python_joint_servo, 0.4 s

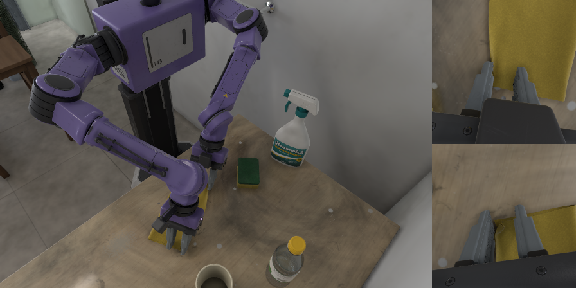R joints 114 42 46 81 62 84 77, 616 -387 26, 18 -39 -90, -90 -43 0, 28. L joints 102 -12 66 62 -53 -56 19, 527 -210 26, 18 -38 -91, -90 -43 0, 28. Torso joints 750. Camera 867 -504 755, -45 45 -77, 70 72 1
right.servo_j([1.995, 0.739, 0.807, 1.415, 1.088, 1.466, 1.345])
right.gripper.move(0.028)
left.servo_j([1.787, -0.216, 1.143, 1.082, -0.918, -0.981, 0.339])
left.gripper.move(0.028)
torso.move(0.750)

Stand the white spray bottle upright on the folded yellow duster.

right.servo_j([2.043, 0.738, 0.805, 1.431, 1.096, 1.510, 1.319])
left.servo_j([1.828, -0.185, 1.171, 1.133, -0.912, -1.008, 0.370])
